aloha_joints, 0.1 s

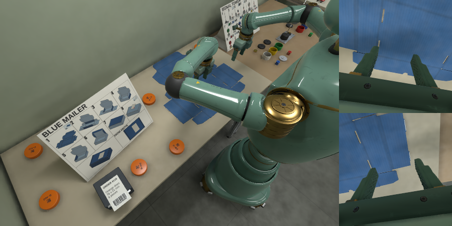R joints 85 51 -87 111 114 -105 94, 445 -228 143, 0 0 -100, 0 -100 0, 70. L joints 91 25 -95 100 115 -101 107, 457 80 145, 1 0 -100, 0 -100 0, 62. Torso joints 337. Base. Camera 55 664 868, 41 -37 -83, -67 -74 1
[1.596, 0.443, -1.651, 1.751, 2.005, -1.766, 1.864, 0.56, 1.486, 0.887, -1.526, 1.944, 1.983, -1.828, 1.635, 0.64, 0.337, 0.000, 0.000, 0.000]

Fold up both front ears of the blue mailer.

[1.551, 0.583, -1.678, 1.902, 1.930, -1.732, 1.869, 0.20, 1.422, 0.935, -1.545, 2.040, 1.892, -1.776, 1.667, 0.27, 0.337, 0.000, 0.000, 0.000]
